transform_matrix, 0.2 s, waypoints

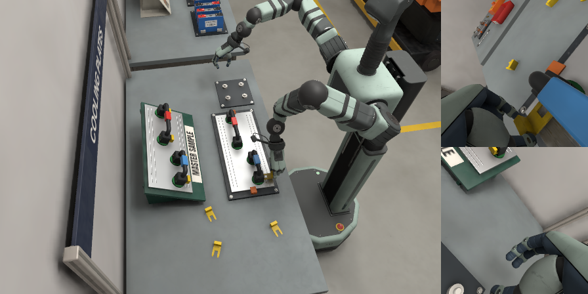R 512 -412 151, 0 0 -100, 100 1 0, 35, tips 13 15 105, 20 63 105, 5 63 106, -8 34 55. L 403 170 56, -1 3 -100, -3 -100 -2, 13, tips 14 -21 104, 12 -55 105, 5 -37 53, -9 -36 46. Base. Camera 739 852 1199, -10 -59 -80, -99 17 0
right matrix: -0.008 1.000 0.001 0.512 1.000 0.008 0.000 -0.412 0.000 0.001 -1.000 0.151; gripper: 0.035; thumb: 0.013 0.015 0.105; index: 0.020 0.063 0.105; middle: 0.005 0.063 0.106; ring: -0.008 0.034 0.055
left matrix: 1.000 -0.027 -0.014 0.403 -0.027 -0.999 0.025 0.170 -0.015 -0.025 -1.000 0.056; gripper: 0.013; thumb: 0.014 -0.021 0.104; index: 0.012 -0.055 0.105; middle: 0.005 -0.037 0.053; ring: -0.009 -0.036 0.046
base: 0.000 0.000 0.000

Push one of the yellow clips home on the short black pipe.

right matrix: -0.008 1.000 0.001 0.512 1.000 0.008 -0.001 -0.412 -0.001 0.001 -1.000 0.151; index: 0.020 0.062 0.105
left matrix: 1.000 -0.027 -0.014 0.403 -0.026 -0.999 0.025 0.170 -0.014 -0.025 -1.000 0.056; gripper: 0.000; thumb: 0.014 -0.033 0.101; index: 0.014 -0.043 0.102
